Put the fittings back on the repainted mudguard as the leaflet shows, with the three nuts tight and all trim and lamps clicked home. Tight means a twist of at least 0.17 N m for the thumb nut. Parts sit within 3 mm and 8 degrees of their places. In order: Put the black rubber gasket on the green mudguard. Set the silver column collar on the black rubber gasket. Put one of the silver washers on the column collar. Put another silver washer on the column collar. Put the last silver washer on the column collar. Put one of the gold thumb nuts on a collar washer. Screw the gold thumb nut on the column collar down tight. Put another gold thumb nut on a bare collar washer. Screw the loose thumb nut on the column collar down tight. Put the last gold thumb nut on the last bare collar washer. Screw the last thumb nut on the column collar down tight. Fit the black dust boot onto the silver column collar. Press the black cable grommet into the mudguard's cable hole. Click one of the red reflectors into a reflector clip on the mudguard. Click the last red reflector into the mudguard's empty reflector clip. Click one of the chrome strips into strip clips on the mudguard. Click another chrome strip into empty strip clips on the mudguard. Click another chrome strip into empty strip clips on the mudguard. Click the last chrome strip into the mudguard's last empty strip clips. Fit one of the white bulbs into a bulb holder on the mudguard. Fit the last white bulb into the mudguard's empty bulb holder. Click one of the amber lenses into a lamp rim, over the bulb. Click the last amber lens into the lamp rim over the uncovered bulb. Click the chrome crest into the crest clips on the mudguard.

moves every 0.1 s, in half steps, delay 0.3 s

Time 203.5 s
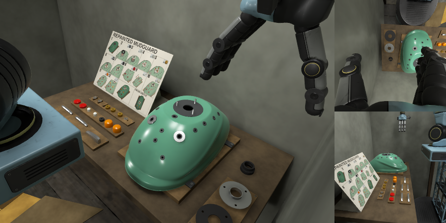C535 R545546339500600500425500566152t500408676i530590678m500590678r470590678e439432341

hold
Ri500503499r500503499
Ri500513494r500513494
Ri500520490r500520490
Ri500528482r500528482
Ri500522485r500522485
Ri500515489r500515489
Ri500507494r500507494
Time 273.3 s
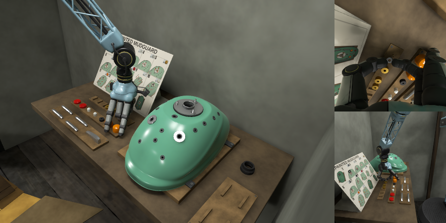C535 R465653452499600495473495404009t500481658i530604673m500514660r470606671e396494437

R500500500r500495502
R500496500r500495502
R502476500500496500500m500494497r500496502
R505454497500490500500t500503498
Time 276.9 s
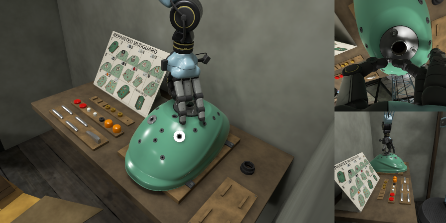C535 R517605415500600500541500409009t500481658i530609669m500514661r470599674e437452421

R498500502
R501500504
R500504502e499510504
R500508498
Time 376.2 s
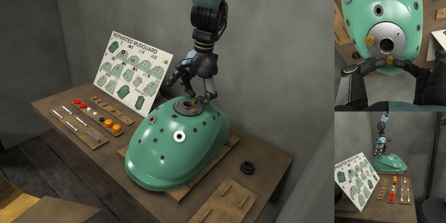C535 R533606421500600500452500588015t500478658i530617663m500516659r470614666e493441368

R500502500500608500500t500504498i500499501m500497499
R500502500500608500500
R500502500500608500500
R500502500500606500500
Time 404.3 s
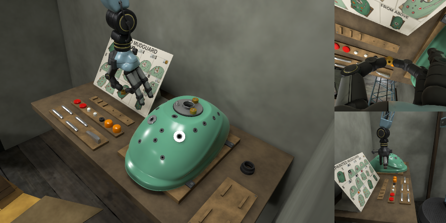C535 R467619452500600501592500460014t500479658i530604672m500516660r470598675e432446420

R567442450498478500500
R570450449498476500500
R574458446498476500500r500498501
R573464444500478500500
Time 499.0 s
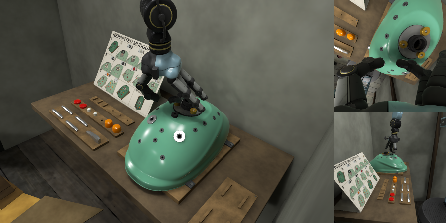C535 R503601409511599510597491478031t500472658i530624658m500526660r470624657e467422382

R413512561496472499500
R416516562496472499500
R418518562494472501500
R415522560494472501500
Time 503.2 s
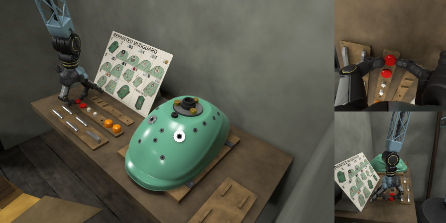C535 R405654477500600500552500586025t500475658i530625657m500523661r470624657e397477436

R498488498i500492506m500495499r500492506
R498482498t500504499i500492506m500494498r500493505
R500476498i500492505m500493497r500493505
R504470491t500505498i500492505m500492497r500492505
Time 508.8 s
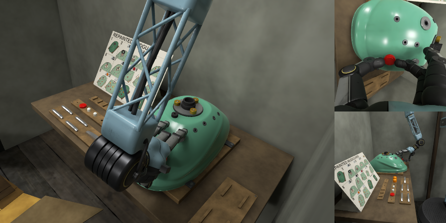C535 R506627369531566569533425557023t500474659i530595676m500521660r470595677e512473351

R502500500
R504502501
R503506505
R502506508
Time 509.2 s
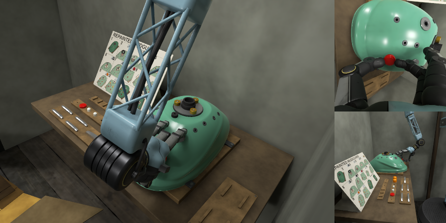C535 R506627369531566569534425557023t500474659i530595676m500521660r470595677e512473351

R501506506
R503506505
hold
hold
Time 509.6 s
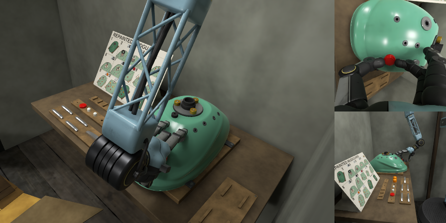C535 R506627370531566568534425557023t500475658i530595676m500521660r470595677e512473352

R500502502t500510496i500499500m500484493r500499500
R500498498t500508497m500487495
R497496495t500506497m500490495
R496492493t500505497m500491496
R493490487t500505497m500493496
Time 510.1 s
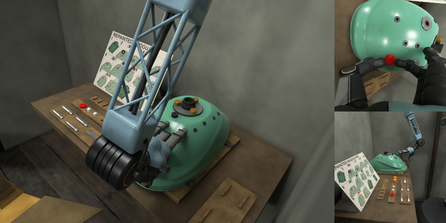C535 R506627370531566569534425557023t500475658i530594677m500522660r470594677e512473352

R494488485t500504498i500501500m500494497r500501499
R498492490t500502500i500504499m500498500r500503498
Ri500506498m500500501r500506497
Rt500500501i500529481m500500502r500530481
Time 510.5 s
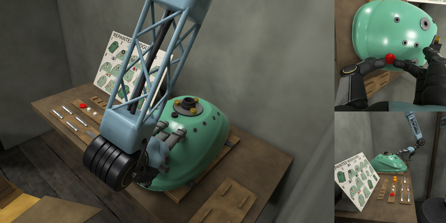C535 R505626368531566568533425557013t500478656i530594676m500515658r470594677e512473351

Rt500504501m500497502
Rt500505501
Ri500508493m500496501
Rt500505500m500495500
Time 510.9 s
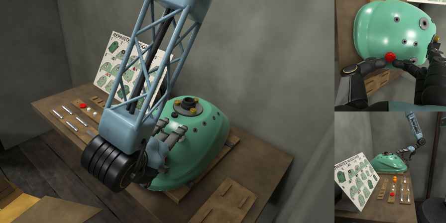C535 R505625367531566569533425557013t500479657i530611668m500515659r470611667e512472350

Rt500504500m500495500
R498498500t500499500m500504500
R487492499498500500500t500494500m500509500
R476486501496500501500t500490500m500513500
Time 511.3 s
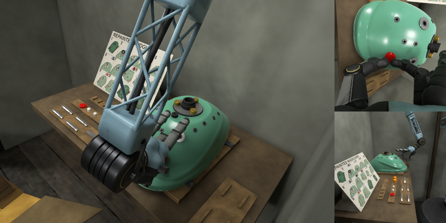C535 R505625367531566569534425557002t500485658i530624657m500510660r470624657e512472350

R460488521492500502500t500488501m500513500
R445494545489498505500t500488502m500512500
R433500567485498506500t500491501
R428504578481498506500t500495500
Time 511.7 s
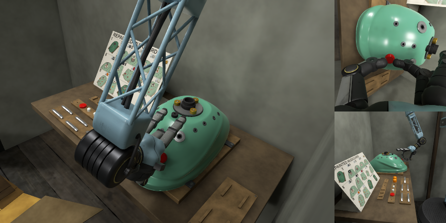C535 R501623368531567567534426558016t500479658i530624657m500519660r470624657e512470351

R426508580481498506500
R426510582481498506500t500499499e426474609
R426512582481498506500e416476609
R426512582481496506500
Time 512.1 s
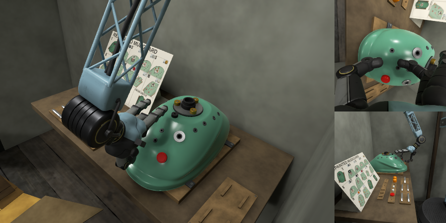C535 R487624382527576559536435567035t500470658i530624657m500528660r470624657e503465368

R427512584481496506500
R427514586481498506500
R428516588481498506500
R430516588481498506500
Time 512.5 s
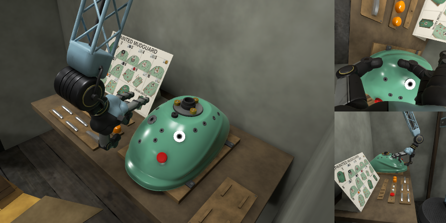C535 R471627400522584549537446576036t500469658i530624657m500529660r470624657e486460390

R433516585481496506500
R435514585481496506500
R433514585481498508500
R429514586481498508500
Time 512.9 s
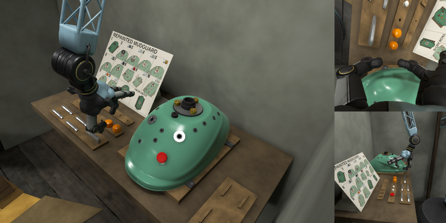C535 R455631419517591537538459583036t500469658i530624657m500529660r470624657e465455407

R431518585483496506500
R433518585483496506500
R435520585481496508500
R438520586483496508500
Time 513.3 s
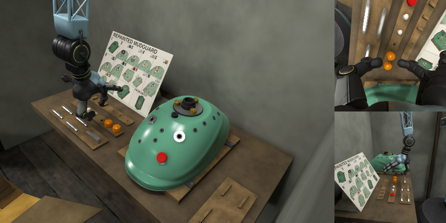C535 R440635437511596524538473588036t500469658i530624657m500529660r470624657e443452419

R436524586483498506500
R435526583483498506500
R444524570487496505500
R459520553491498504500
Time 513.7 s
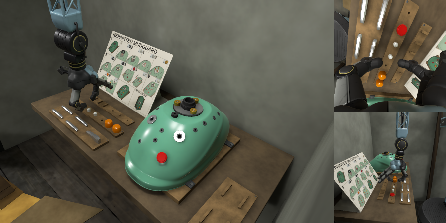C535 R425639456505599511537488592036t500469658i530624657m500529660r470624657e420456428

R476522530495498503500
R489524515497498503500
R497516505
hold
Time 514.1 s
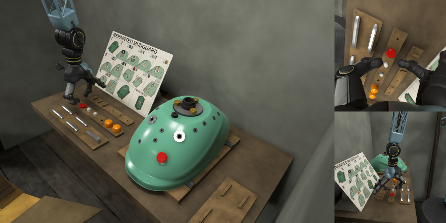C535 R414645469501600501536499593036t500469658i530624657m500529660r470624657e401465433

hold
hold
R508518498505500497500
R512536497509500496500
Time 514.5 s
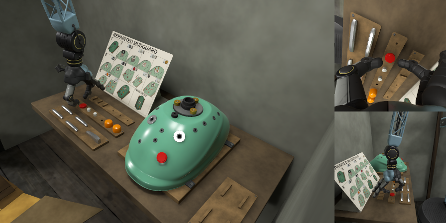C535 R413648470500600500536500593036t500469658i530624657m500529660r470624657e400469434

R509534496508500498500
R503520497
hold
hold
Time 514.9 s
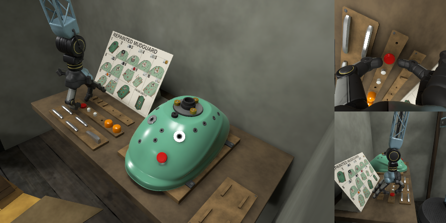C535 R414652470502600504536496593036t500469658i530624657m500529660r470624657e402472435

R502500500t500502500m500498500
Rt500505500m500495500
Rm500495500
Rt500504500m500495500
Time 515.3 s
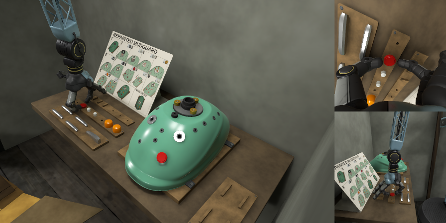C535 R415654470502600505536495593036t500469658i530624657m500529660r470624657e403474435

Rt500503500m500495500
Rt500498500m500495500
Rt500499500m500498499
R500496500t500501499i500497503m500496498r500497503
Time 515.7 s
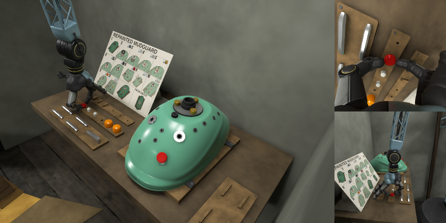C535 R415654470502600505536495593026t500474658i530624657m500523660r470624657e404474435

R500494500i500495505r500493505
R500494500t500504499i500493506m500495498r500493506
Rt500504499i500492506m500494498r500492506
Ri500492506r500492506
Rt500503499i500492506m500496499r500492506
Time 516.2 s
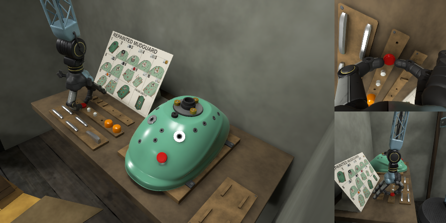C535 R415653470502600505536495593024t500473658i530622659m500520660r470620661e404473435

Ri500492505r500492505
R500490500r500494504e494490501
R500474500e494474501
R500464500e498464500
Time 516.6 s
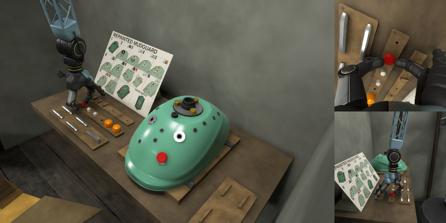C535 R415653470502600505536495593024t500473658i530612667m500520660r470611667e403473435

R500468498e500468500
R500478500m500496498r500501499e502480500
R500492500e500494500
hold
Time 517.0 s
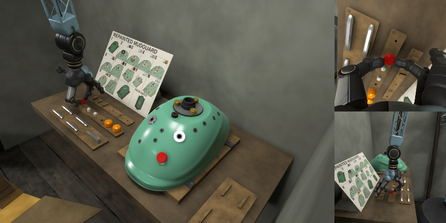C535 R415647470502600505536495593024t500473658i530607670m500521660r470606671e403468435

hold
hold
R506490490
R515480476
R528474459
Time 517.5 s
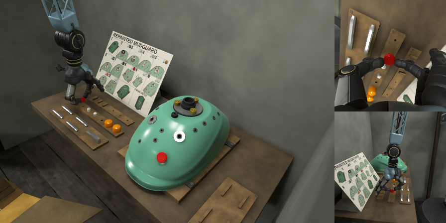C535 R415646470502600505536495593024t500473658i530607670m500521660r470607670e403466435

R540472444502500498500
R551468429503502495500
R555468416503502495500
R556468413505500493500
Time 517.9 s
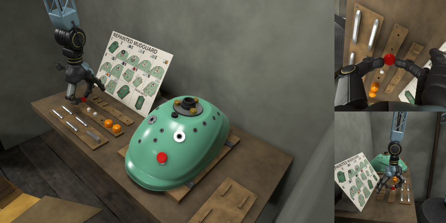C535 R418642465502600505536495593024t500473658i530607670m500521660r470607670e407461434

R556472413506500490500
R554474412506502488500i500499501m500495498r500499501
R556474411507502486500i500497502m500494497r500496502
R556476411509502484500m500495498
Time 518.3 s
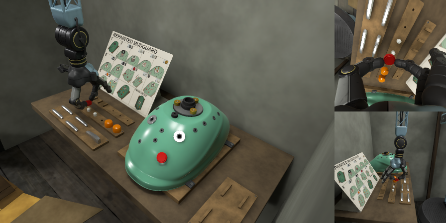C535 R430635448506599509536490593024t500473658i530607669m500521660r470607669e421451429

R556476413510502481500i500496502m500495497r500496502e526494488
R557476415512502479500t500504498i500494503m500494497r500496503e521504493
R557478415514500478500i500493504m500493496r500494503e520514499
R558480413515500476500t500505498i500494503m500492496r500494503e523532503
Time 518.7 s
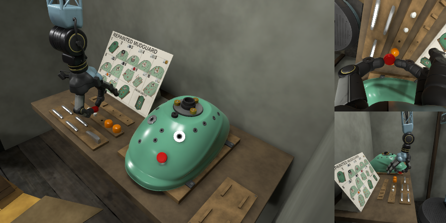C535 R442629429516598515535480591024t500473658i530605671m500520660r470604671e431446424

R557480415517502474500i500495502r500495502e522548507
R558482413518502469500r500497502e525570513
R558482411520502469500i500498501e530592514
R556486413522502468500e528612516
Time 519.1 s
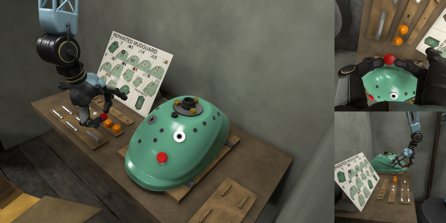C535 R455624411531592525532465588024t500473658i530599674m500520660r470598674e438449423

R552488422520500469500e527620512
R545490436518500471500e524616507
R540494452515500474500e523600501
R531506474510502481500
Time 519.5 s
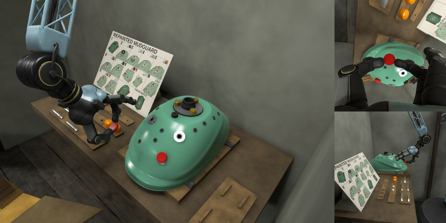C535 R468619392550579536524447582024t500473658i530595676m500520660r470596676e445466425

R523514495508502488500
hold
R502504502i500499500m500493497r500499500
R500500500500500498500t500503498i500501500m500496498r500501499
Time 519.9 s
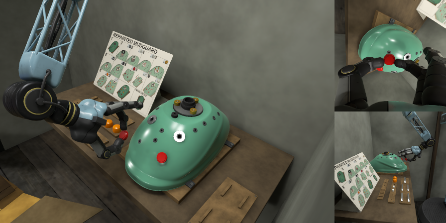C535 R477618382562565544514436575024t500473658i530595676m500520660r470595676e450485425

Ri500506497r500505497
R502502502i500509496m500495498r500509496
R516514509t500505498i500506497m500492497r500506497
R528526516t500506498i500499500m500491496r500499500
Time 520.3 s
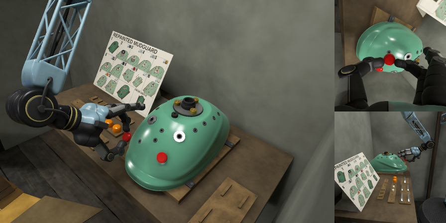C535 R478619382564563545513434574024t500473658i530595676m500520660r470595676e451488425

R531528518i500495502m500490496r500496502
R524522515t500508497m500488495r500495502
R514516509t500509496i500497502m500487494r500496502
R510510506i500497502m500488494r500496502
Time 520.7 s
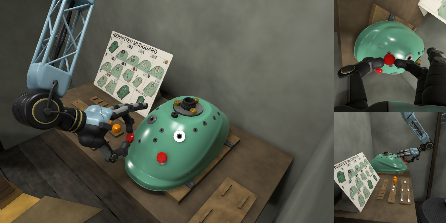C535 R482622384564562545512434574024t500473658i530601673m500520660r470601673e451489424

R503506503t500507496m500490495
R499502504i500498501
Rt500507497
R502496502
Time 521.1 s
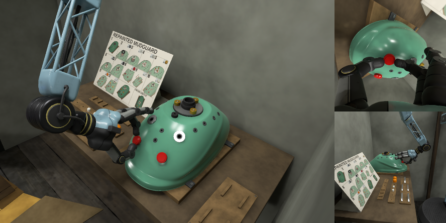C535 R485626386564562545512434574023t500473659i530597675m500520660r470596676e452490424

R506496499t500508496m500489494
R505498497t500510495m500487493
R501502496t500511494m500486492
R497506497t500510495i500499500m500487493
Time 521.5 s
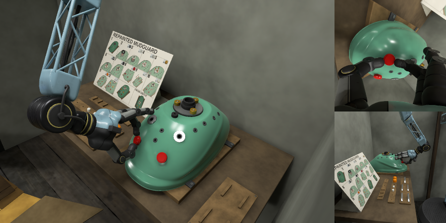C535 R486626387564562544512434574023t500473659i530595676m500520660r470595676e452490424

R496506501t500507497m500491496r500499500
R495502503t500507496m500488494
R498500502t500508496m500486493
R502500502m500487493
